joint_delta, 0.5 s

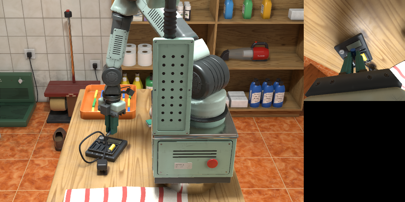R joints -44 44 14 129 -38 9 -50, 183 277 81, -6 4 -100, -60 -80 0, 13. Camera -1176 155 914, 89 -2 -46, -2 -100 1

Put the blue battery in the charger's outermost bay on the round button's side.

R436536529424457567453487
